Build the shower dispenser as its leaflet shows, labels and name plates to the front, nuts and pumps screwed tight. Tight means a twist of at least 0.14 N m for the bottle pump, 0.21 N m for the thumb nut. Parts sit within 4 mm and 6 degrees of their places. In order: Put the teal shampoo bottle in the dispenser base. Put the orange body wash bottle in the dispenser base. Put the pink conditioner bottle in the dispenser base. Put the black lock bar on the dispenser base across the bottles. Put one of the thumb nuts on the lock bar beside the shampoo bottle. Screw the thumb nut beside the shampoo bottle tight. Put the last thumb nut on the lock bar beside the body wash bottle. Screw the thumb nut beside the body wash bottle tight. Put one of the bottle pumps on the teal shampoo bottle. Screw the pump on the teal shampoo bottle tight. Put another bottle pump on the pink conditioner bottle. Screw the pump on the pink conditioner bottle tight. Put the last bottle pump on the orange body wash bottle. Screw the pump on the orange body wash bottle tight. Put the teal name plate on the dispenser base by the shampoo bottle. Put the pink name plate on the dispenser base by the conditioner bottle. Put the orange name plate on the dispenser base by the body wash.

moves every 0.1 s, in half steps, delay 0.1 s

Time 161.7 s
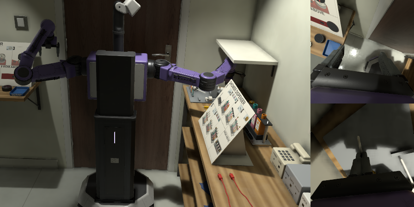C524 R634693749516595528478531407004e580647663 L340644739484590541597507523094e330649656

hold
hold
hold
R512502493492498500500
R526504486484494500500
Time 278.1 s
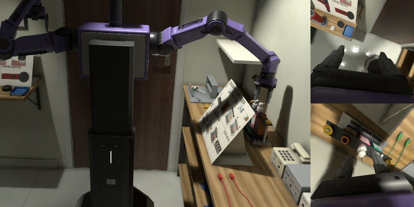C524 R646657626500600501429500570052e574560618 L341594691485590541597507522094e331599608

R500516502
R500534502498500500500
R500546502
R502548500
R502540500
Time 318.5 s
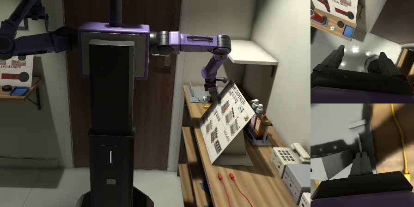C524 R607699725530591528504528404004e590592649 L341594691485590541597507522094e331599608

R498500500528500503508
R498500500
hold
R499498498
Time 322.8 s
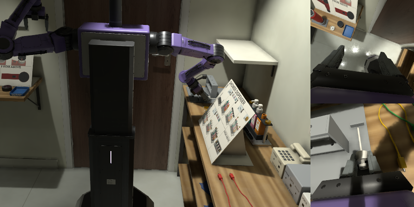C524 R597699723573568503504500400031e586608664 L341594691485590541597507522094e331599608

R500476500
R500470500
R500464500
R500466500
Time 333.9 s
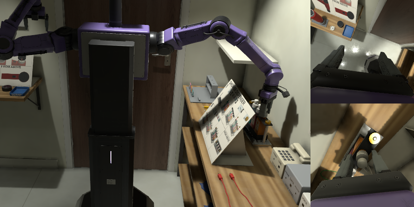C524 R647668610500600500434500425052e580565623 L341594691485590541597507522094e331599608

R498500500500500500460
R498500500500500500460
R500500500500500500469
R500500500
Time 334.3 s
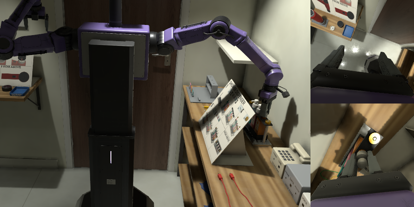C524 R647668610500600500434500425031e579565623 L341594691485590541597507522094e331599608

R500500500500492500500
R500498500500476500500
R500496500500462500500
R500494500500454500500
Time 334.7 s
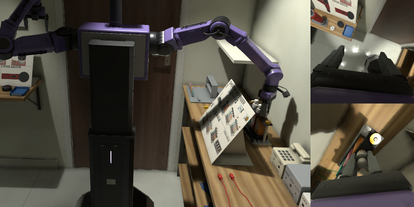C524 R647668610500600500439500421031e579565623 L341594691485590541597507522094e331599608

R498492500500454500500
R498490500500458500500
R498490500500468500500
R498490500500480500500
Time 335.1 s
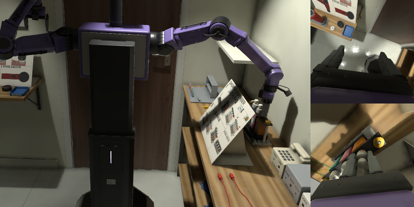C524 R647668610500600500459500409031e578566620 L342593691485590541597507522094e331599608

hold
hold
hold
hold
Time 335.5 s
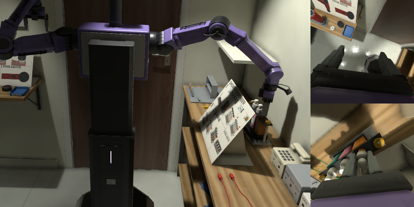C524 R647667610500600500465500406031e578565620 L341594691485590541597507522094e331599608

R498500500500464500500
R498498500500434500500
R500500500500436500500
R500500500500460500500
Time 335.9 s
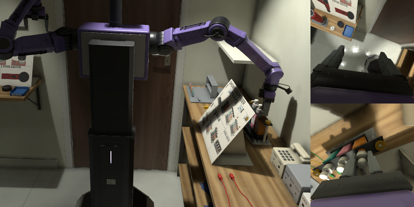C524 R647667610500600500485500401031e577566618 L341594691485590541597507522094e331599608

R502504500
R500506500
R500508500
R500508500e499510489
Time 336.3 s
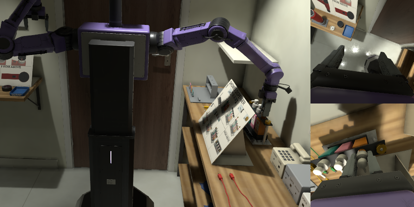C524 R647668610500600500497500400031e577567616 L341594691485590541597507522094e331599608

R500506500
R500504500500508500500
R498504500500546500500
R500504500500588500500
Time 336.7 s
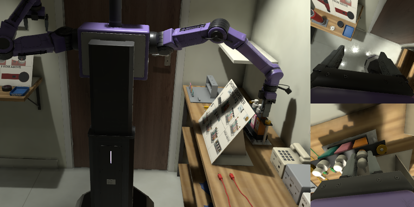C524 R647668610500600500494500400031e577568615 L341594691485590541597507522094e331599608

R500504500500622500500
R500504500500638500500
R500504500500644500500
R500504500500644500500
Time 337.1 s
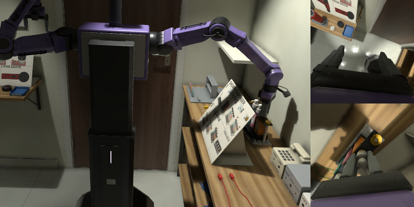C524 R647668610500600500435500424031e578566620 L341594691485590541597507522094e331599608

R500504500500646500500
R500504500498646500500e517496549
R500504500498646501500
R500504500498646501500
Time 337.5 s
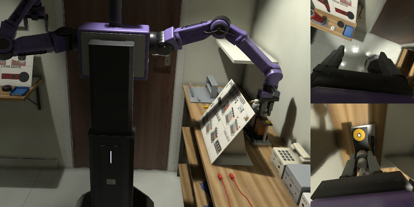C524 R647668610500600500400500496031e580565626 L341594691485590541597507522094e331599608

R500504500500644500500
R498504500500644500500
R498504500500644500500e510506542
R500504500498646500500
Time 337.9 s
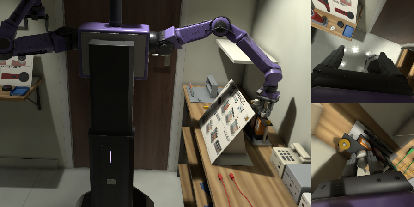C524 R647668610500600500428500569031e582565632 L341594691485590541597507522094e331599608

R500504500498646501500
R500504500498646501500
R500504498500644500500
R499504498500642500500
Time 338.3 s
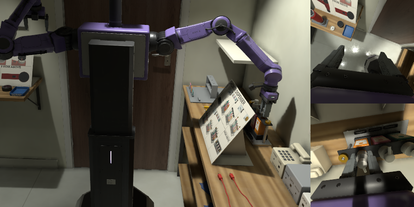C524 R647669610500600500502500600031e584566639 L341594691485590541597507522094e331599608

R499504498498642500500e507510531
R499504498498644501500
R500504498498644501500
R499504498498644501500
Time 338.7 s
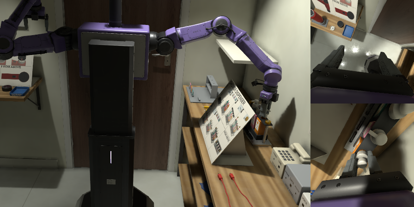C524 R647669610500600500573500568031e585568643 L341594691485590541597507522094e331599608

R499504498498644501500e506514524
R499504498498646501500
R498504500500646502500
R498504500500646502500e503514519
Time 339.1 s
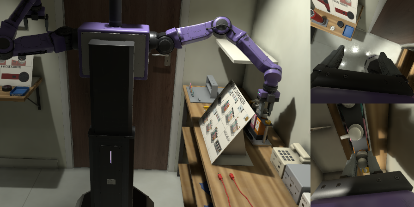C524 R647669610500600500600500494031e586569646 L341594691485590541597507522094e331599608

R498504500500644502500
R498504500500644502500
R498504500498644501500e504514517
R498504500500638502500
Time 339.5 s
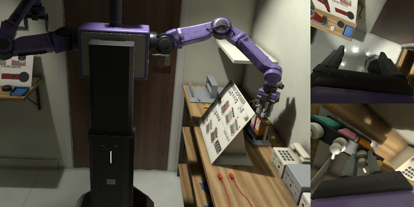C524 R647669610500600500564500423031e586571648 L341594691485590541597507522094e331599608

R498504500500600500500e503514519
R498504500500556500500
hold
hold
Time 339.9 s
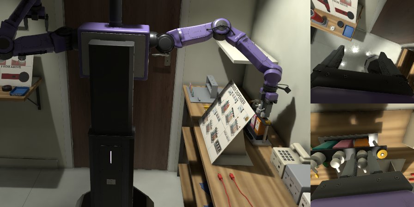C524 R647669610500600500517500401031e587573651 L341594691485590541597507522094e331599608

hold
hold
R498502500500502502514
R498502500500502502509
R500502500500500500500
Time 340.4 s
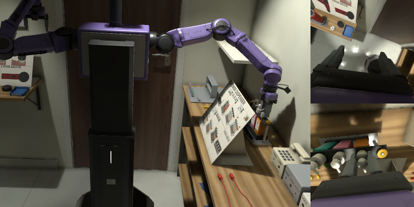C524 R647669610500600500515500401042e587573652 L341594691485590541597507522094e331599608

R500500500
R498494500500492500524
R498480500500478500500
R500476500500450500500
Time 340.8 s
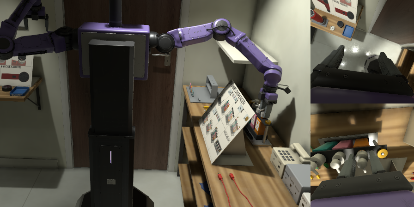C524 R647669610500600500516500401045e587573652 L341594691485590541597507522094e331599608

R500482500500416500500
R500490500500388500500
R500496500502372500500e497490489
R500498500502366500500
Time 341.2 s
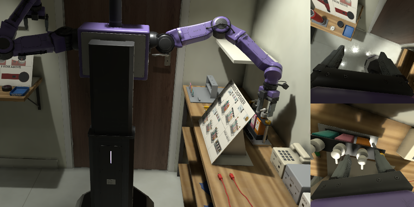C524 R647666610500600499553500415064e586570651 L341594691485590541597507522094e331599608

R500500500500362502500
R500500500500362500500
R500500500500362500500e497492487
R500500500500364500500
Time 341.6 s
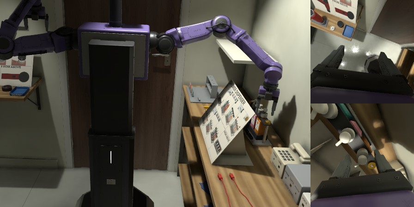C524 R647666610500600500597500476064e585569648 L341594691485590541597507522094e331599608

R500500500500362500500
R500500500500362502500e496492483
R500500500500362502500
R500500500500364500500
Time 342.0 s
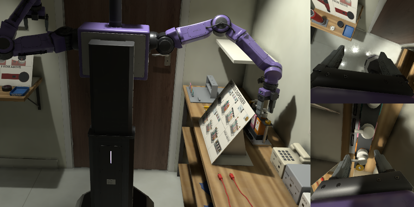C524 R647666610500600500586500551064e585567645 L341594691485590541597507522094e331599608

R500500500502364500500e495492480
R500500500502364500500
R500498500500364500500
R500498500500366500500
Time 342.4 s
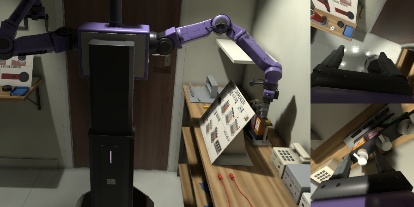C524 R647666610500600500526500597064e584566642 L341594691485590541597507522094e331599608

R500500500500366500500e494494476
R498506500500380502480
R500518500500406500500
R500522500500438500500
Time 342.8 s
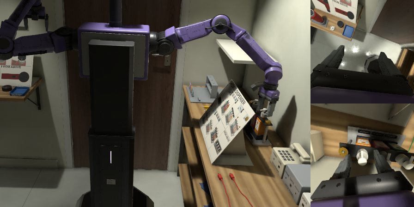C524 R647666610500600500453500588046e583565638 L341594691485590541597507522094e331599608

hold
hold
hold
hold
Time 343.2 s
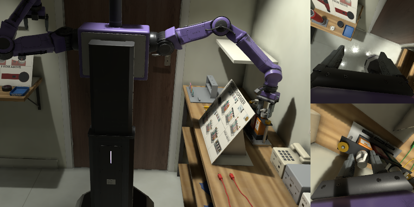C524 R647669610500600500431500572044e583566636 L342593691485590541597507522094e331599608

R500500500500500500460
R500500500500500500460
R500500500500500500469
hold
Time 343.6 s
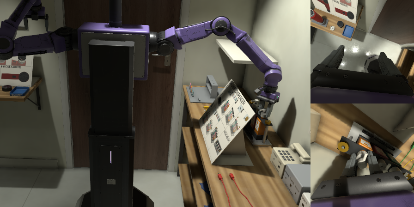C524 R647669610500600500431500572031e583566636 L341594691485590541597507522094e331599608

R500500500500506500500
R500500500500542500500
R500500500500582500500
R500500500498612500500
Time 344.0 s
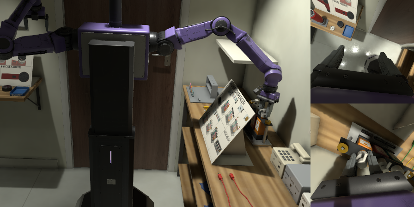C524 R647669610500600500440500580031e583566636 L341594691485590541597507522094e331599608

R500500500498624500500e509508531
R500500500498628500500
R499500498500630500500
R500500498500632500500
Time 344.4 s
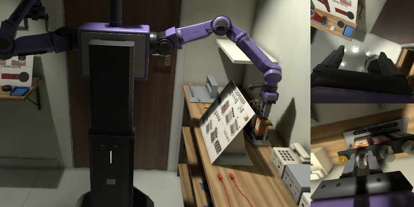C524 R647669610500600500505500600031e584567640 L341594691485590541597507522094e331599608

R499500498498632500500
R500500498498632501500e506512526
R500500498498632501500
R500500498498634500500
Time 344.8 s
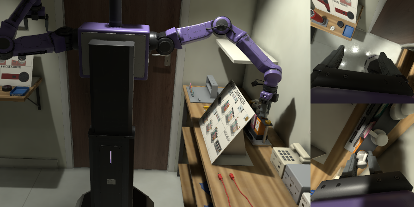C524 R647669610500600500565500576031e585568643 L341594691485590541597507522094e331599608

R499502498498634500500
R499500498498634500500e503510519
R499500498498632500500
R499500498498632501500
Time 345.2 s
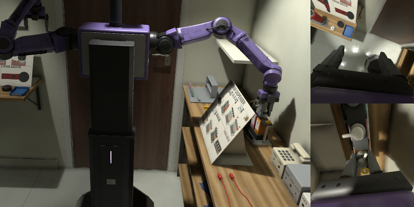C524 R647669610500600500600500502031e586570646 L341594691485590541597507522094e331599608

R498502500500632502500
R498502500500632500500e504512516
R498500500498634500500
R498500500498634500500
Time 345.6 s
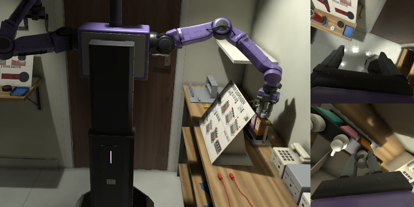C524 R647669610500600500580500440031e586571649 L341594691485590541597507522094e331599608

R500502500500626502500
R500502500500590500500
R500500500500550500500
hold
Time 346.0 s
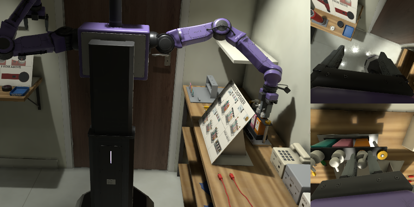C524 R647669610500600500524500403031e587572650 L341594691485590541597507522094e331599608

hold
hold
hold
R500500500500500500514
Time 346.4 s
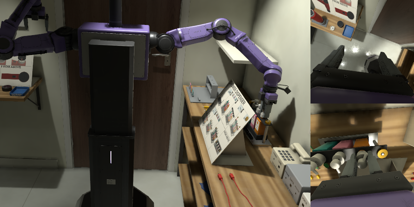C524 R647669610500600500515500401031e586572650 L341594691485590541597507522094e331599608

R500500500500500500509
hold
hold
R500494500500492500524
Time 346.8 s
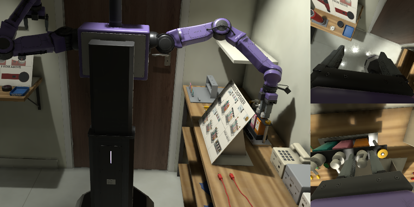C524 R647669610500600500515500401040e586572650 L341594691485590541597507522094e331599608

R498482500500480500500e499492504
R498478500500452500500e497488503
R500482500500416500500e498490500
R500492500500388500500e498492493
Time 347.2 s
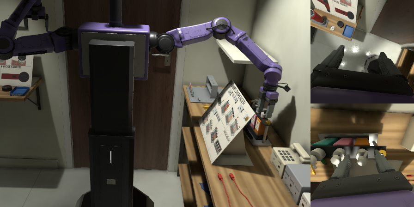C524 R647667610500600500531500405064e586571651 L341594691485590541597507522094e331599608

R500498500500372500500e499492489
R500500500500368500500
R500500500500366502500
R500500500500364502500e498492485
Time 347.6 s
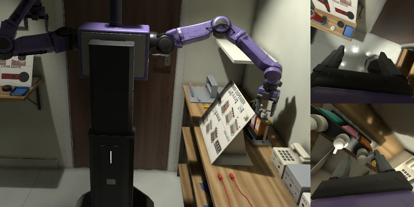C524 R647667610500600500585500448064e586570649 L341594691485590541597507522094e331599608

R500498500500364500500
R500498500502364500500
R500500500502364500500e496492483
R500500500502364500500
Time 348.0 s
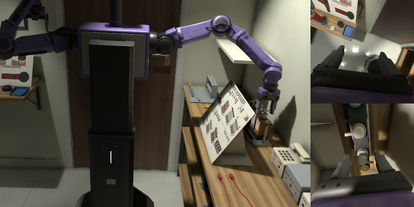C524 R647666610500600500598500522064e585568647 L341594691485590541597507522094e331599608

R500500498500364500500
R500500500500366500500e496492483
R500500500500366500500
R500500500500366500500
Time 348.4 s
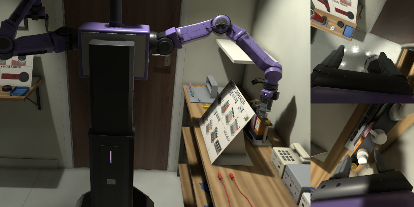C524 R647667610500600500562500578064e584566643 L341594691485590541597507522094e331599608

R500500500500366500500
R500498500500366500500e494492476
R500500500500366500500
R500500500500366500500
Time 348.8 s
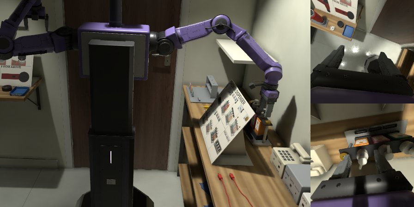C524 R647667610500600500482500598064e583565639 L341594691485590541597507522094e331599608

R500500500500366500500
R500498500500366500500e493494471
R500500500500364500500
R500500500500364500500
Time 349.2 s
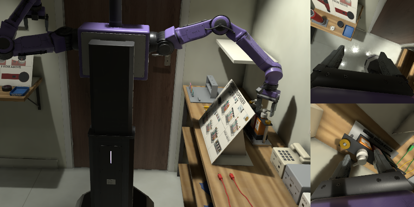C524 R647667610500600500419500559064e582564634 L341594691485590541597507522094e331599608

R500500500500364500500
R500500500500366500500
R500498500500366500500
R500506500500380500480e493506471
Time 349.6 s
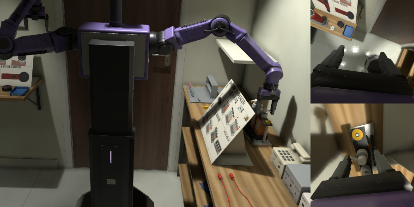C524 R647667610500600500401500485064e581564628 L341594691485590541597507522094e331599608

R500516500500406500500
R500522500500440500500
R500518500500468500500
hold
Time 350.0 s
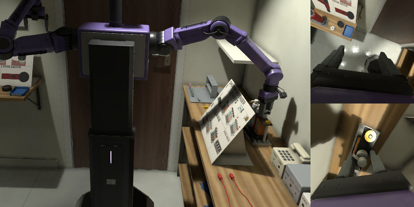C524 R647669610500600500421500439044e580565624 L341594691485590541597507522094e331599608

hold
hold
hold
R500500502500502500460
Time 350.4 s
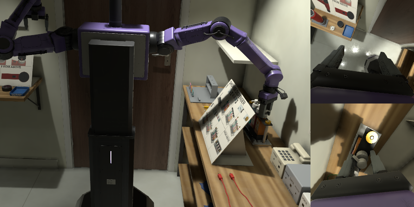C524 R647670610500600500423500436044e580566623 L341594691485590541597507522094e331599608

R500500502500502500460
R500500500500500500469
hold
R500500500500524500500
R500500500500568500500
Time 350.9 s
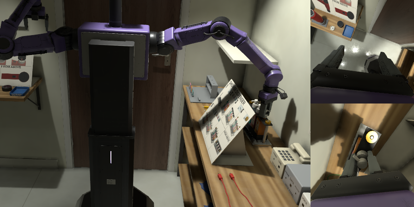C524 R647670610500600500423500437031e580566624 L341594691485590541597507522094e331599608

R500500500500608500500
R500500500498630500500
R498500500498638500500
R498500500498640500500
